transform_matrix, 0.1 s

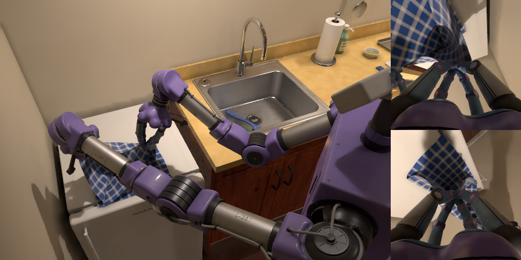R 712 -47 1028, 20 36 -91, 47 78 41, 0, tips 0 -10 179, 9 1 180, -3 8 180, -15 2 179. L 884 80 1052, 33 -43 -84, 45 86 -26, 0, tips 0 9 179, 9 -1 181, -2 -9 180, -14 -3 179. Camera 152 626 1935, 33 -64 -70, -89 -46 0
right matrix: -0.858 0.474 0.198 0.712 0.514 0.778 0.362 -0.047 0.018 0.412 -0.911 1.028; gripper: 0.000; thumb: 0.000 -0.010 0.179; index: 0.009 0.001 0.180; middle: -0.003 0.008 0.180; ring: -0.015 0.002 0.179
left matrix: -0.832 0.446 0.330 0.884 0.290 0.857 -0.427 0.080 -0.472 -0.260 -0.842 1.052; gripper: 0.000; thumb: 0.000 0.009 0.179; index: 0.009 -0.001 0.181; middle: -0.002 -0.009 0.180; ring: -0.014 -0.003 0.179

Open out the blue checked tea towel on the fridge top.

right matrix: -0.906 0.342 0.249 0.707 0.414 0.837 0.357 -0.056 -0.086 0.427 -0.900 1.063; thumb: 0.000 0.012 0.165; index: -0.024 0.000 0.156; middle: 0.000 -0.024 0.156; ring: 0.015 0.000 0.158
left matrix: -0.807 0.468 0.360 0.888 0.317 0.858 -0.405 0.098 -0.498 -0.213 -0.841 1.078; thumb: 0.000 -0.013 0.165; index: -0.025 0.000 0.156; middle: 0.000 0.024 0.156; ring: 0.017 0.000 0.159
